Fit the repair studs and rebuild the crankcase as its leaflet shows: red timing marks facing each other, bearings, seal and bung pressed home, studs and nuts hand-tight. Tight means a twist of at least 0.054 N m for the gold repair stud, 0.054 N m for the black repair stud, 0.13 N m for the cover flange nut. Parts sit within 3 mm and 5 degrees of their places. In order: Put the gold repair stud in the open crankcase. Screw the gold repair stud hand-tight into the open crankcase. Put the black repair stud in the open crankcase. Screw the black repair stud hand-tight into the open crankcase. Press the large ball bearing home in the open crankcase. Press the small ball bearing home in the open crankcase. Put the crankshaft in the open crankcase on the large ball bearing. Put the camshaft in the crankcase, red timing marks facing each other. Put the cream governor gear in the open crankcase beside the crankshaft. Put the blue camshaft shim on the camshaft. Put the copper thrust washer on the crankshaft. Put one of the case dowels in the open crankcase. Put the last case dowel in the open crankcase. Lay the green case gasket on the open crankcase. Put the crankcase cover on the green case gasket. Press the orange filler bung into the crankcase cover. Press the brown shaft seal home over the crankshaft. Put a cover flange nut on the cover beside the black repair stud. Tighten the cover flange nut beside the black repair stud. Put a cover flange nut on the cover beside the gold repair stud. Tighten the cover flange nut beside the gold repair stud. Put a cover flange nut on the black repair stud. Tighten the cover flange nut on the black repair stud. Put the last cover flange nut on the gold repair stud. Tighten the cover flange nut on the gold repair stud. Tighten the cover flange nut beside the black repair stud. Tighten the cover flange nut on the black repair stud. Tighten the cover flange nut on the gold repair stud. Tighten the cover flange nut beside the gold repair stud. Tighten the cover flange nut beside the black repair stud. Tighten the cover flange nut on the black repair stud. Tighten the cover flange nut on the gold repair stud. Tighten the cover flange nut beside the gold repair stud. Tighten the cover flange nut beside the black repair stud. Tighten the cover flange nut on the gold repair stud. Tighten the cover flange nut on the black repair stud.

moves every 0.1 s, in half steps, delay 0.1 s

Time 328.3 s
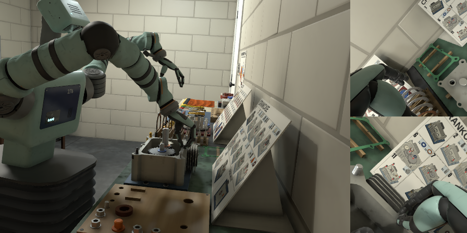C510 R513566499500600501599500489001t513531604i517546605m503544605e455489442 L496524589500600500401500511081t513510603i518411604m503410605e411496630

R498500500
R500498502
R498496500
R498498500
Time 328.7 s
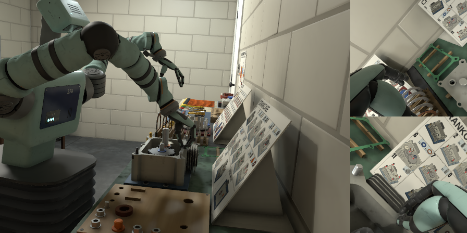C510 R513566499500600501599500489001t513531604i517546605m503544605e456489442 L496524589500600500401500511081t513510603i518411604m503410605e411496630

hold
R498498498
R498500498
R498498500
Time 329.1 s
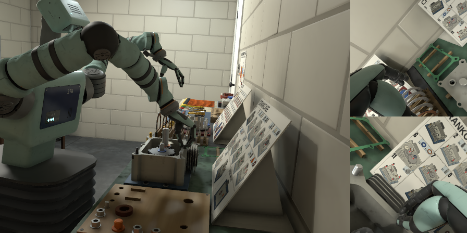C510 R513566499500600501599500489001t513531604i517546605m503544605e456489442 L496524589500600500401500511081t513510603i518411604m503410605e411496630

R500496500
hold
hold
R498498498
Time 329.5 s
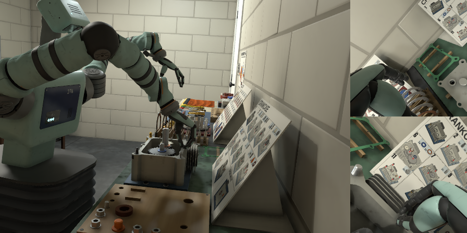C510 R513566499500600501599500489001t513531604i517546605m503543605e456489442 L496524589500600500401500511081t513510603i518411604m503410605e411496630

R498500498
hold
R500500500
R500498502
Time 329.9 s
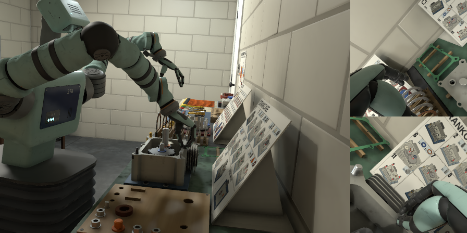C510 R513566499500600501599500489001t513531604i517546605m503543605e456489442 L496524589500600500401500511081t513510603i518411604m503410605e411496630

R500496500t499507498i500495498m501499500
R500496498
R498498498
R498500498
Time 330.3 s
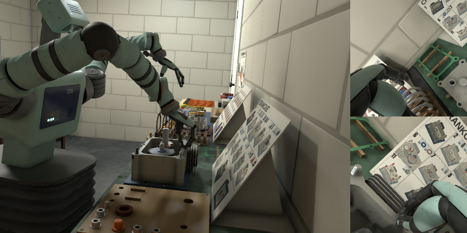C510 R513566498500600501599500489002t513530605i518545605m504544605e456489442 L496524589500600500401500511081t513510603i518411604m503410605e411496630

hold
hold
R498498498t500504499i500498499m500499500
Rt500501500i500499500m500499500
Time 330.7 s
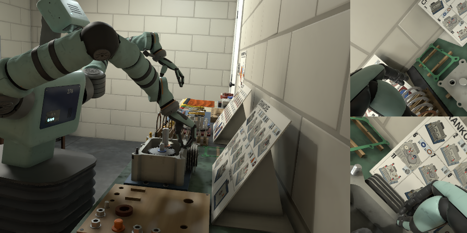C510 R513566498500600501599500489002t513530605i518545605m504544605e456489442 L496524589500600500401500511081t513510603i518411604m503410605e411496630

Rt500499500i500501500m500501500
Rt500498500i500502500m500502500
Rt500498500i500502500m500503500
Rt500498500i500503500m500504500
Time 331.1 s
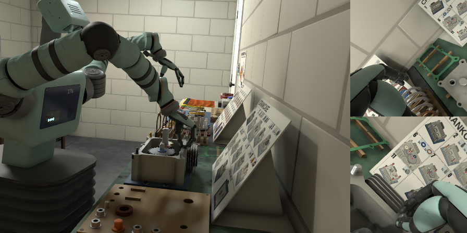C510 R513566498500600501599500489005t513528605i518547605m504544605e456489442 L496524589500600500401500511081t513510603i518411604m503410605e411496630

Rt500493499i500507500m500512500
Ri500509500m500515500
Rt500496500m500514500
Rm500505500
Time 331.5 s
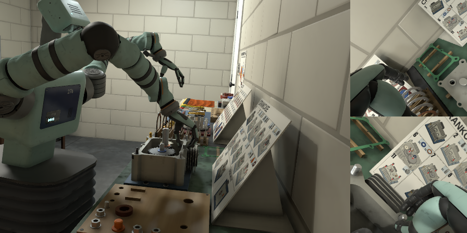C510 R513566498500600501599500489020t513522604i518554605m504556605e456489442 L496524589500600500401500511081t513510603i518411604m503410605e411496630

R498492498m500499500
R496486498
R496482498
R498482498m500499500
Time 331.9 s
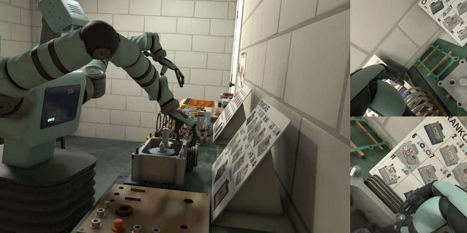C510 R513564498500600501599500489023t513522605i518556605m504558605e455488442 L496524589500600500401500511081t513510603i518411604m503410605e411496630

R498484498
hold
hold
hold
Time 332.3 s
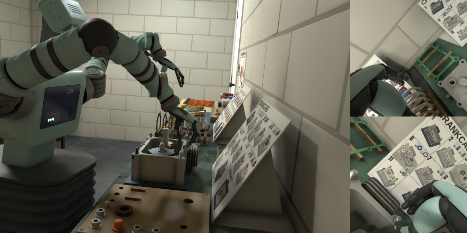C510 R513562498500600501599500489022t513522605i518556605m504557605e455487441 L496524589500600500401500511081t513510603i518411604m503410605e411496630

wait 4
R491488489500496500500
R482482477500492500500
R467486452500484500500
R453492427500476500500
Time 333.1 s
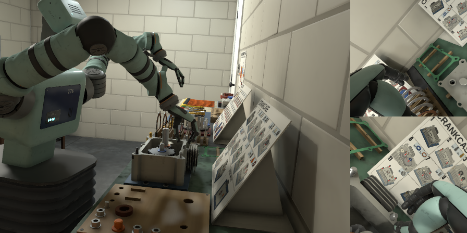C510 R512560496500600501600500492022t513522605i518557605m504557605e453486438 L496524589500600500401500511081t513510603i518411604m503410605e411496630

R444496412500470500500
R439498406500468500500
R437494404500468502500
R435492402498466502500e420510391
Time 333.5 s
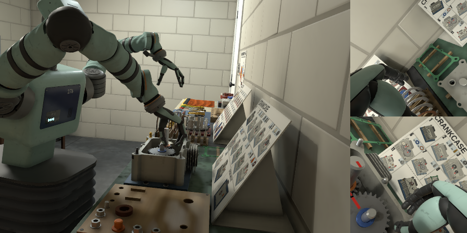C510 R500560478501600501599499513022t513522605i518557605m504557605e444485414 L496524589500600500401500511081t513510603i518411604m503410605e411496630

R437496400498466502500e409514398
R439498400500468502500
R437498402500468502500
R435498402498466502500
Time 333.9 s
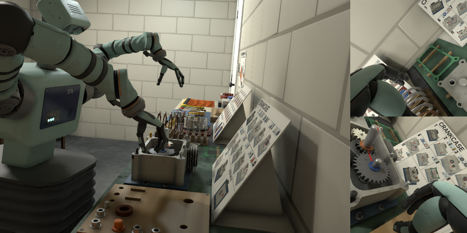C510 R487559457501600501593499538022t513522605i518557605m504557605e424489391 L496524589500600500401500511081t513510603i518411604m503410605e411496630

R437498402498466502500
R441502404500468502500
R446516413500470502500
R453532429500474502500
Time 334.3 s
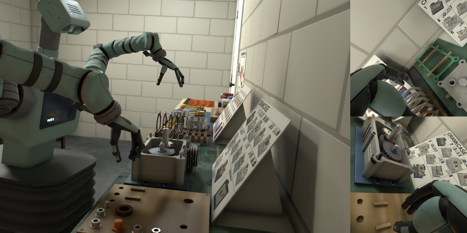C510 R473559436501600501580499560022t513522605i518557605m504557605e398497378 L496524589500600500401500511081t513510603i518411604m503410605e411496630

R473548458500486502500
R491554483498494502500
R496544496
R496528500
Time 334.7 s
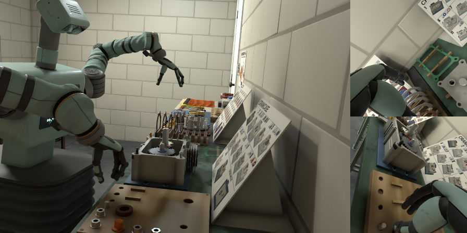C510 R467569426500600501572500569022t513522605i518557605m504557605e390502376 L496524588500600500401500511081t513510603i518411604m503410605e411496630

R496510500
hold
hold
R498498500
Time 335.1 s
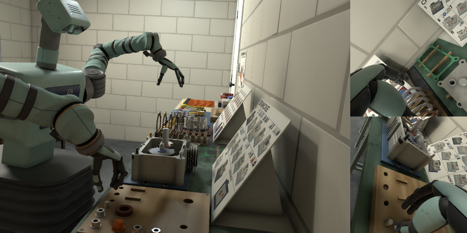C510 R466573425499600500572500569022t513522605i518557605m504557605e391503376 L496524588500600500401500511081t513510603i518411604m503410605e411496630

hold
hold
hold
R498498502
hold
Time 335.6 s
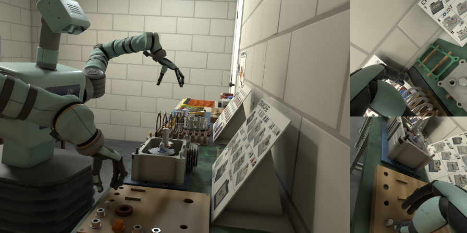C510 R466573425499600500572500569022t513522605i518557605m504557605e391503376 L496524588500600500401500511081t513510603i518411604m503410605e411496630

hold
hold
R498508500
R498518500
R496528500e514500501
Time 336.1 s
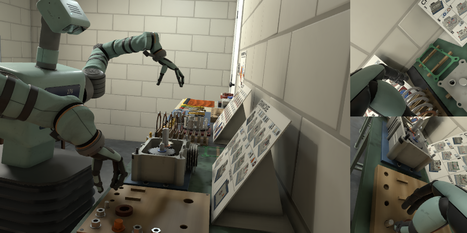C510 R466575426499600500572500570022t513522605i518557605m504557605e392503376 L496524589500600500401500511081t513510603i518411604m503410605e411496630

R494536500500502500500
R494530500
R496518498
R496506498
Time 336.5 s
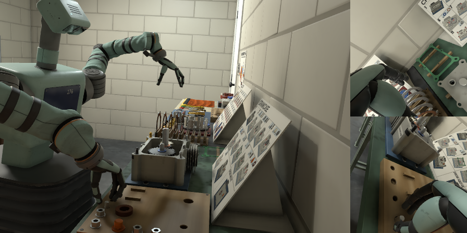C510 R466582426499600500573500569022t513522605i518557605m504557605e395504376 L496524589500600500401500511081t513510603i518411604m503410605e411496630

hold
R498498502
hold
hold
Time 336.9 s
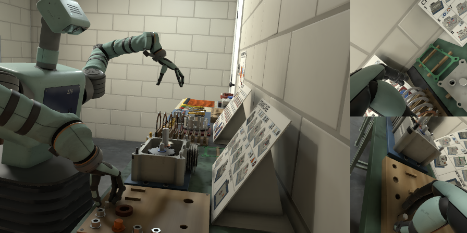C510 R466583426499600500573500569022t513522605i518557605m504557605e395504376 L496524589500600500401500511081t513510603i518411604m503410605e411496630

Rt500504499i499498500m500498500
Rt500506499i499496500m500496500
Rt500505500
Rt500504500i500496500m500496500
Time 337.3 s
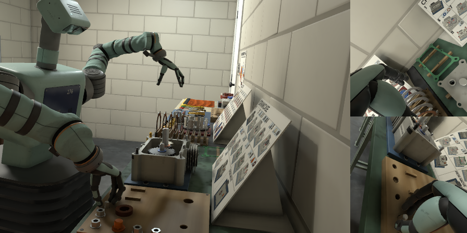C510 R466583426499600500573500569016t513526604i517554605m504555605e395504376 L496524588500600500401500511081t513510603i518411604m503410605e411496630

Rt500503500i500496500m500496500
Rt500504500i500496500m500496500
Rt500504500i500495500m500496500
Rt500504500i500495500m500496500
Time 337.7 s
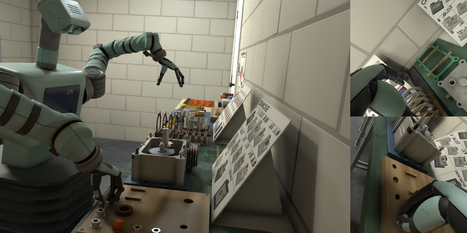C510 R466583426499600500573500569008t513530604i517550605m504550605e395504376 L496524589500600500401500511081t513510603i518411604m503410605e411496630

Rt500504500i500495500m500496500
Rt500499500i500495500m500501500
Rt500503499i500499499m500499499
Rt500507497i500497498m500498498
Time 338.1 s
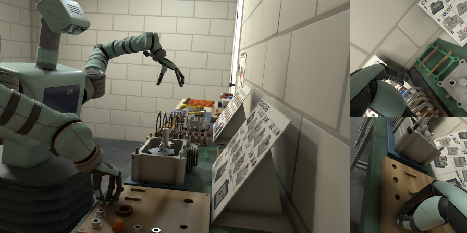C510 R466583426499600500573500569004t513530605i518545606m504549605e395504376 L496524589500600500401500511081t513510603i518411604m503410605e411496630

Rt500506498i500500499m500498499
Rm500497500
Rt500503499i500499500m500497499
R498494500
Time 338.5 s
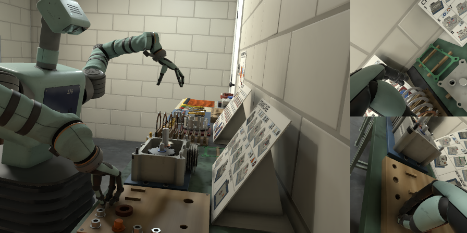C510 R466583426499600500573500569002t513533604i518545605m504549606e395504376 L496524588500600500401500511081t513510603i518411604m503410605e411496630

R498490498
R498486498
R498482500
R498478500
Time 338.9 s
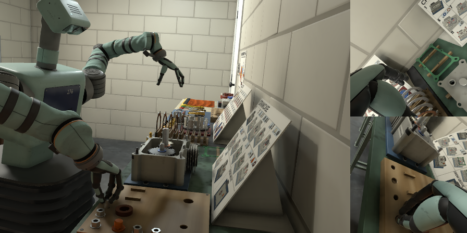C510 R466581425499600500573500569002t513532604i518544605m503549605e394504376 L496524589500600500401500511081t513510603i518411604m503410605e411496630

R498478500
R498486500
hold
hold
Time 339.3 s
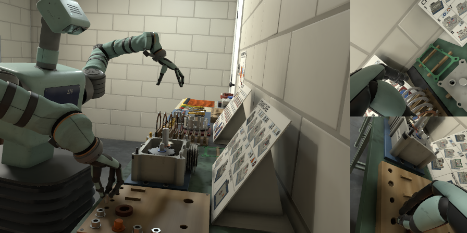C510 R466578425499600500573500569002t513532604i518544605m503549605e393503376 L496524589500600500401500511081t513510603i518411604m503410605e411496630

R498482500
R498462500
R498434502
R497414510500502500500
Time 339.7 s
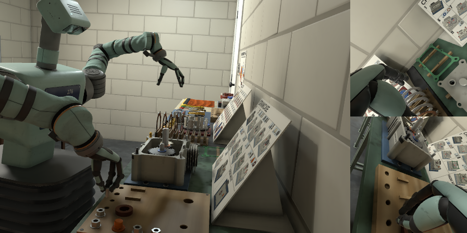C510 R466572425499600500573500569002t513532604i518544605m503549605e391502376 L496524588500600500401500511081t513510603i518411604m503410605e411496630

R502410536502512500500
R508418564502520500500t499504499m500497499
R514448587500528500500t499505498i500498499e557458518
R517478605500534500500m500496498
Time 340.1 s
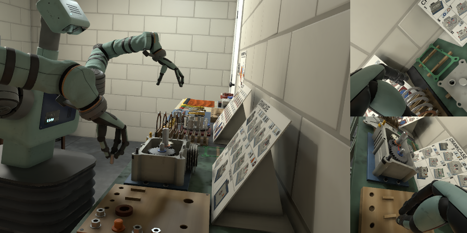C510 R467555435500600500580500560001t513532604i518544605m503549605e390498377 L496524588500600500401500511081t513510603i518411604m503410605e411496630

R518492613500536500500
R516498617502538500500
R516498617502538498500
R516500617502538498500e618444616
